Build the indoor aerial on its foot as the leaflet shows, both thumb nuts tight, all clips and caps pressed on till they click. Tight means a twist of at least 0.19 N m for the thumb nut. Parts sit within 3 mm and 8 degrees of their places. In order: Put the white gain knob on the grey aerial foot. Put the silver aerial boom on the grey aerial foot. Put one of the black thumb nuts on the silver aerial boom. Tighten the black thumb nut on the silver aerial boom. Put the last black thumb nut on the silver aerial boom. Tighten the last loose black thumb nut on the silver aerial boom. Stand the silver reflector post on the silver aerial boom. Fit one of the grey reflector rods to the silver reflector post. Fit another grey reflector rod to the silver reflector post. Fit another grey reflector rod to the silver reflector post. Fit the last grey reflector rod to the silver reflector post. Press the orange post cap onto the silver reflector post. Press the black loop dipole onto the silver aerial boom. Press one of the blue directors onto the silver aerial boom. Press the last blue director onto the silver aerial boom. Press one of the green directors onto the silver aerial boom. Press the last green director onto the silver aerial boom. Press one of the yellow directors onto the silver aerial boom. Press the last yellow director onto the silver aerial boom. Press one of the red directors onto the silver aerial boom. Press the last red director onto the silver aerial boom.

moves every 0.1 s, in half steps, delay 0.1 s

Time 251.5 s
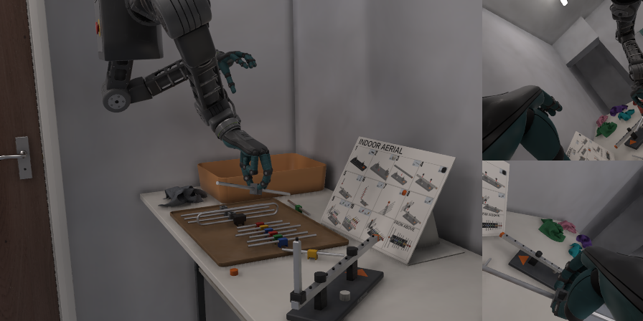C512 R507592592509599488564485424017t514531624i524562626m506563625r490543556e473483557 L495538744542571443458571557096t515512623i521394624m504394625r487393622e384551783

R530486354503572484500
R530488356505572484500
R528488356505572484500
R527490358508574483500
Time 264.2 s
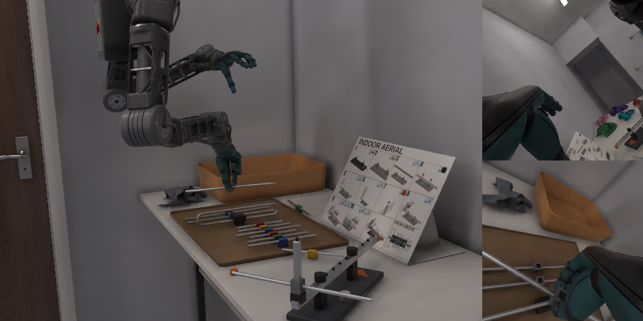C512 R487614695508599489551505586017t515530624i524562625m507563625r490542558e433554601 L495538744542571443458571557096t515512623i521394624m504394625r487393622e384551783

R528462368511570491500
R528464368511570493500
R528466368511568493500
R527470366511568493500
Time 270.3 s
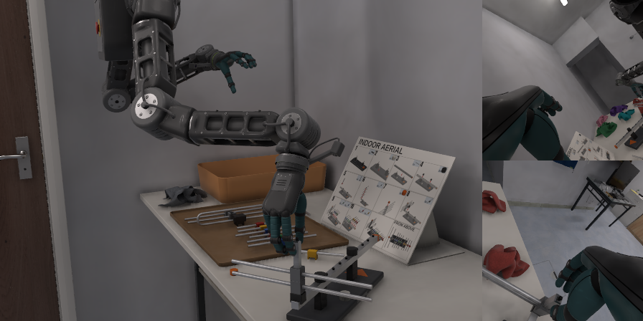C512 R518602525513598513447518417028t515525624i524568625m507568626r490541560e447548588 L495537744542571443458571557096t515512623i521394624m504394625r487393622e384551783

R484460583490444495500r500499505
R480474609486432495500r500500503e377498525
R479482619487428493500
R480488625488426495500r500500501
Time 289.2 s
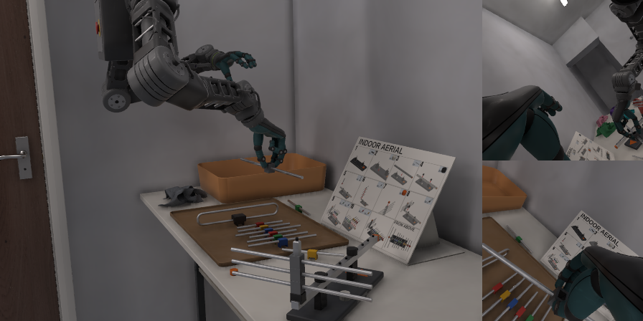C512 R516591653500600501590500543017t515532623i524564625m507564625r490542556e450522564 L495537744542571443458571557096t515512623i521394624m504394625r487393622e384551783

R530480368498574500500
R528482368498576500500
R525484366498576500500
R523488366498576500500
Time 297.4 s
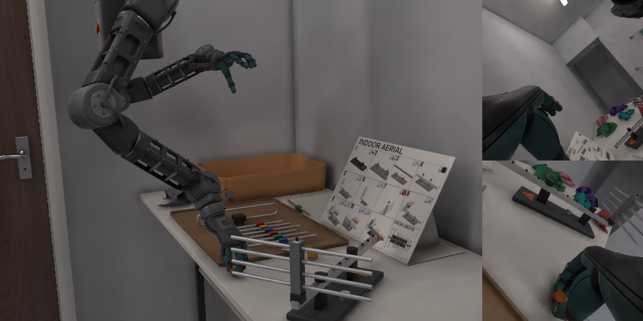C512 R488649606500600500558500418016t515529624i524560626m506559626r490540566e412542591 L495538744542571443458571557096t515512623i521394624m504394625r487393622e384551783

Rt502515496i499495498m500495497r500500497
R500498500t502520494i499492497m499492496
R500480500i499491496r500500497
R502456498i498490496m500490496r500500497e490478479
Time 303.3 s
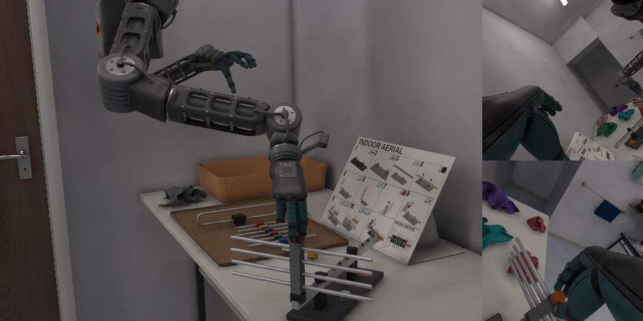C512 R520597525500600501496501400016t515529624i524561625m506560625r490543556e432527568 L495538744542571443458571557096t515512623i521394624m504394625r487393622e384551783

R489468579501450494500t500498500i500505500m500505500r500499503e424470499
R480480607503434492500m500504501r500499505e403490525
R479486621501426490500i500503501m500503501r500499506e396520561
R478490630499424490500r500499506e398538585
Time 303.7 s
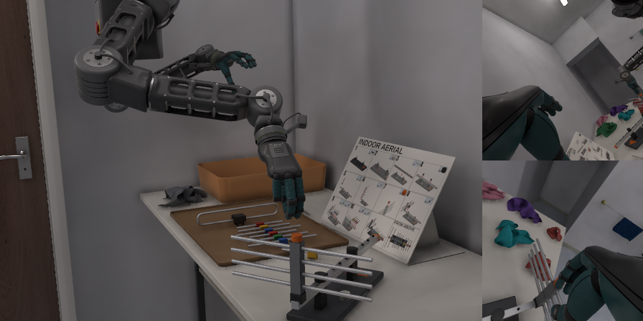C512 R517590545505600502540500408025t514526624i524566625m506566625r490542561e414526573 L495537744542571443458571557096t515512623i521394624m504394625r487393622e384551783

R477494634497424490500m500501500r500499505e407536594
R477498636497424488500e417526595
R477502638497424488500e426508581
R477506640495424487500e436490560
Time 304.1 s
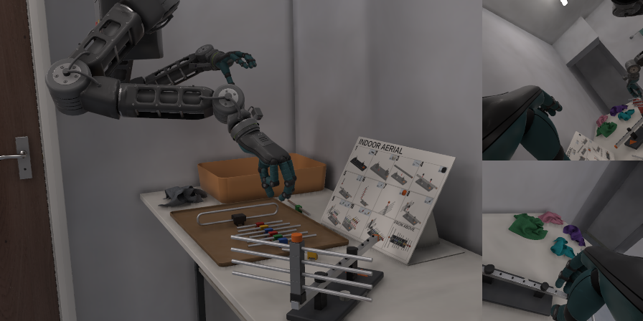C512 R513589570510599503578494437026t514526624i524567626m506567625r490541565e396531591 L495538744542571443458571557096t515512623i521394624m504394625r487393622e384551783

R477508640493424487500e452464520
R477510642493426487500
R475514642493426487500
R475518642491426487500
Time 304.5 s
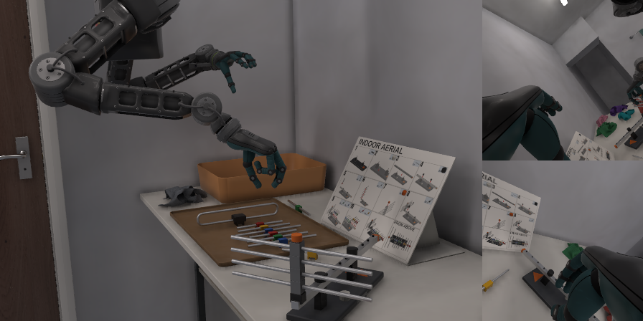C512 R509591599517598504598483487026t515526624i524567626m506567625r490541565e389522591 L495537744542571443458571557096t515512623i521394624m504394625r487393622e384551783

R475520642489426487500
R475522642489426487500
R475526640489426489500
R475528638487428489500
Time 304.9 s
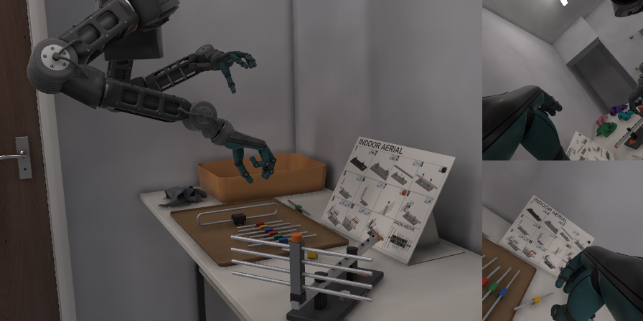C512 R503595633525597506585475546026t515526624i524567626m506567625r490541565e398518578 L495538744542571443458571557096t515512623i521394624m504394625r487393622e384551783

R475530638485428487500
R473536638483428486500
R475540636481428486500
R476544630481430486500
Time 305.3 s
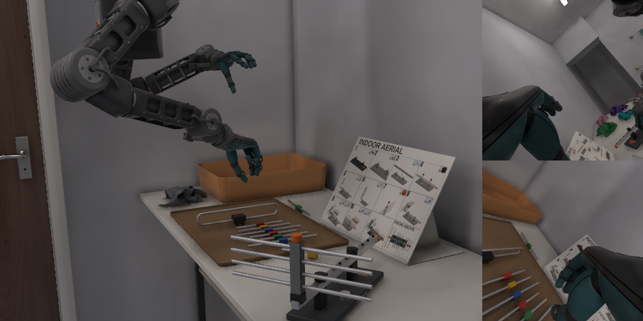C512 R499601658531595508554476580026t515526624i524567626m506567625r490541565e420528572 L495538744542571443458571557096t515512623i521394624m504394625r487393622e384551783

R476550622479430488500e627566520
R477560618477430488500e610574549
R478566623477430486500e610574569
R479580617475430486500e617564579
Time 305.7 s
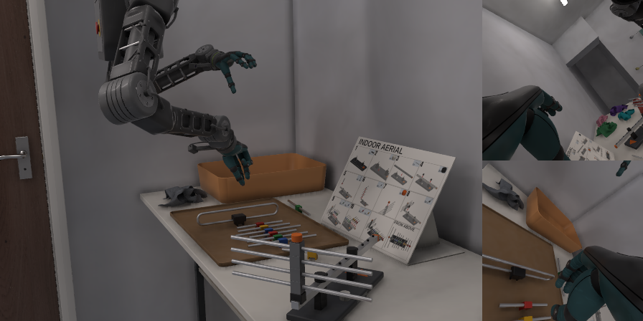C512 R495611685536593510507487599026t515526624i524567626m506567625r490541565e442543581 L495538744542571443458571557096t515512623i521394624m504394625r487393622e384551783

R482592601475434486500e612554589
R489594569483454490500
R494582540490476495500
R497554514
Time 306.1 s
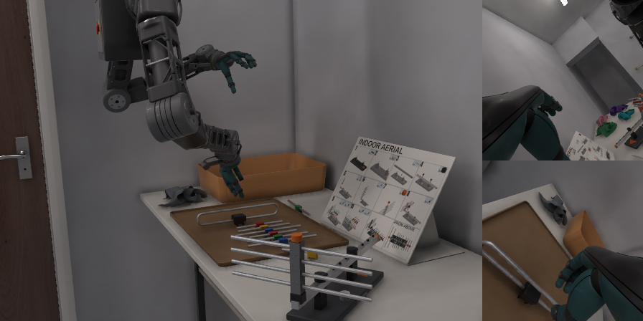C512 R492630705541590512467503594026t515526624i524567626m506567625r490541565e458552597 L495537744542571443458571557096t515512623i521394624m504394625r487393622e384551783

hold
hold
R500500498
hold
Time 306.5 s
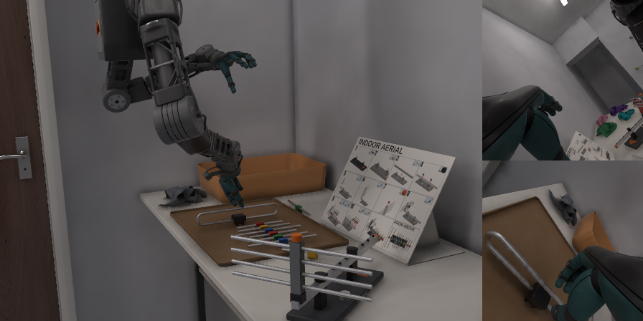C512 R492633706541591511466503594026t515526624i524567626m506567625r490541565e459553599 L495537744542571443458571557096t515512623i521394624m504394625r487393622e384551783

Re482504504
Re461510510
Re448514515
Re444514519
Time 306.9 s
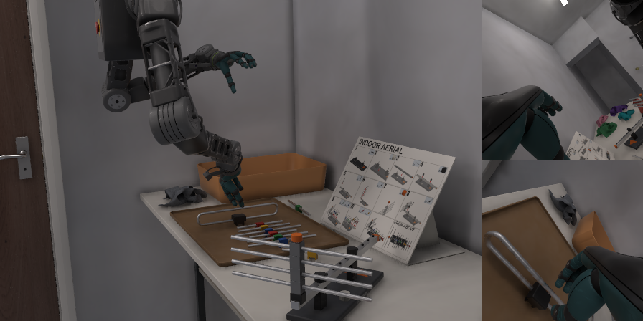C512 R492633706540591512466503594026t515526624i524567626m506567625r490541565e452554600 L495538744542571443458571557096t515512623i521394624m504394625r487393622e384551783

R502500500e448512519
Re469506513
hold
hold
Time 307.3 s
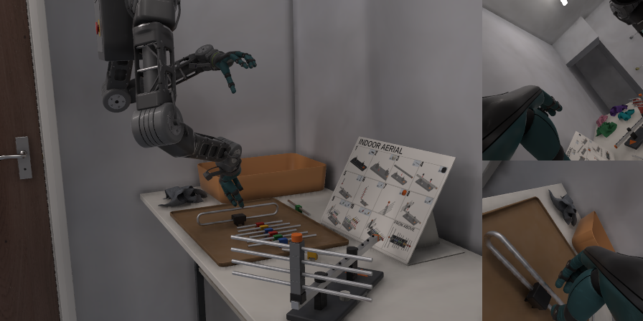C512 R492633706540591512466503594026t515526624i524567626m506567625r490541565e445556603 L495537744542571443458571557096t515512623i521394624m504394625r487393622e384551783

hold
R498502502t500499500i500502500m500502500
R496520504t500493500i500508500m500508500
R493536505m500507500
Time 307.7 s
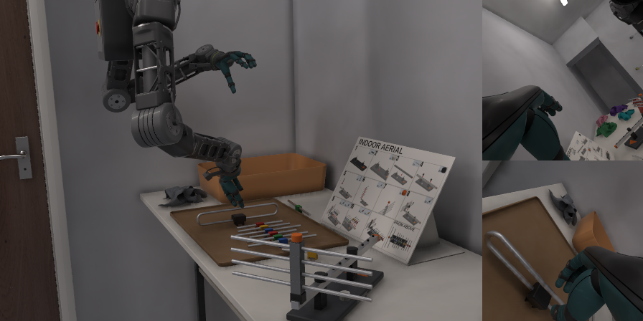C512 R491634706540591511466503594031t514524624i524570626m506570625r490541565e445556604 L495538744542571443458571557096t515512623i521394624m504394625r487393622e384551783

R496542504
R498538500
R498534500
R500528500
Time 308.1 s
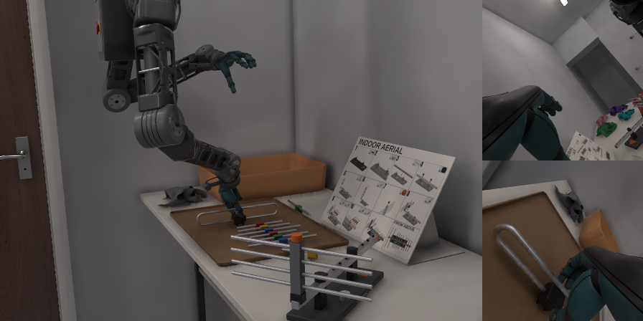C512 R491643707540591511466503594040t514519624i524574626m506574625r490541565e447557606 L495538744542571443458571557096t515512623i521394624m504394625r487393622e384551783

R500516500
hold
hold
hold
Rt501505501i500494500m500495500
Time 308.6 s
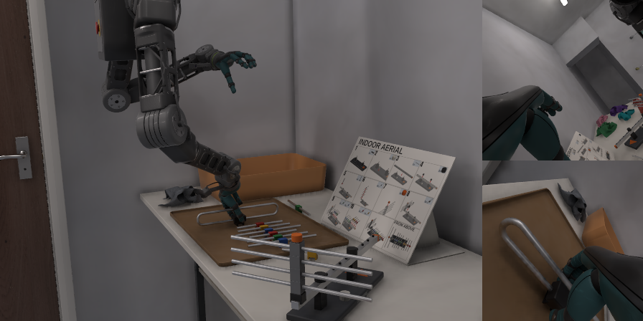C512 R491645707540591512466503594040t514519624i524574626m506574625r490541565e448557607 L495538744542571443458571557096t515512623i521394624m504394625r487393622e384551783

hold
Ri500494500m500495500
Rt500505500i500494500m500495500
Rt500501500i500499500m500495500
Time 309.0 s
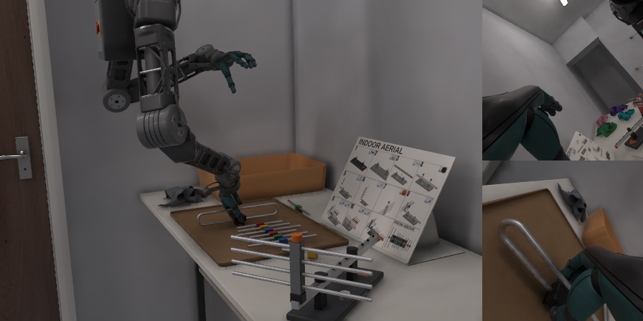C512 R491645707540591512466503594030t515524625i524568626m506569625r490541565e448557607 L495538744542571443458571557096t515512623i521394624m504394625r487393622e384551783

Rt500506498i499497499m500499499
Rt501515496i499493498m500496498r500500498
Rt502523493i499489497m500492496r500500497
R500498500t502523493i499488496m499490496r500500497
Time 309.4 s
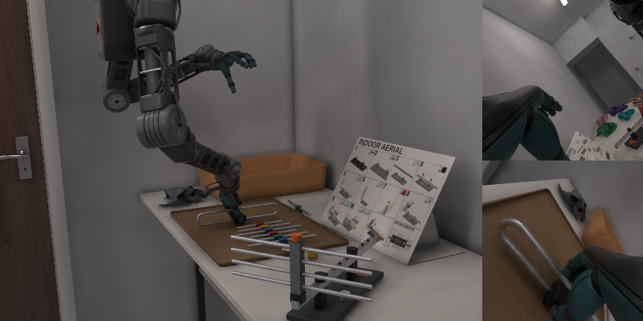C512 R491645707540591512466503594027t515526624i524567626m507568625r490541564e448557607 L495538744542571443458571557096t515512623i521394624m504394625r487393622e384551783

R500480500m499489496r500500497
R501462494r500500497
R507450469i498488497e492484459
R516446435r500501497e500472434
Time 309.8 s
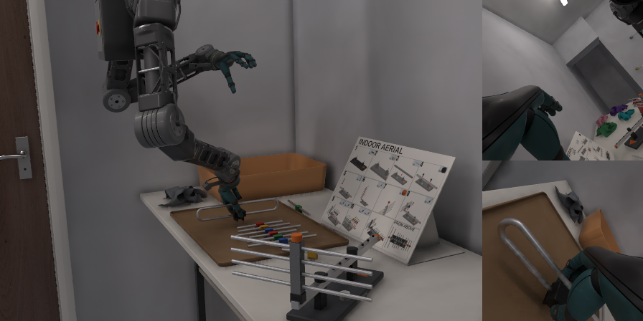C512 R492636702540591512466503594027t515526624i524567625m506568625r490541560e446556603 L495537745542571443458571557096t515512623i521394624m504394625r487393622e384551783

R523452400e513454407
R527458380e526436394
R528466370500500502500r500501498e534422393
R530470368
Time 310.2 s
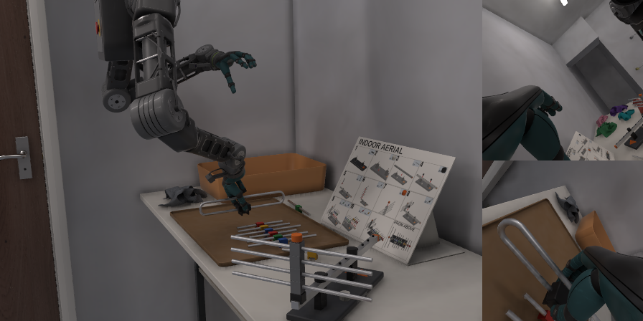C512 R496629681540591511466503594027t515526624i524567625m506568625r490542557e451543582 L495537744542571443458571557096t515512623i521394624m504394625r487393622e384551783

R530476368500506502500
R532478368500512502500
R528480372500514502500
R528482378500516502500e535400449
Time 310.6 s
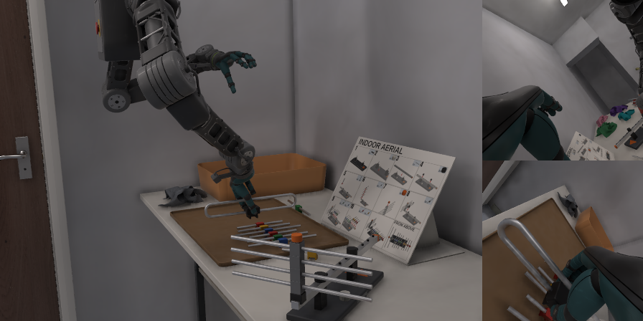C512 R502624653540591509472503596027t515526624i524567625m506568625r490543556e460522564 L495537744542571443458571557096t515512623i521394624m504394625r487393622e384551783

R526486390498518502500e517420463
R523490404498518502500e494444473
R520492412500516502500e472462479
R521492406500516502500e456472482
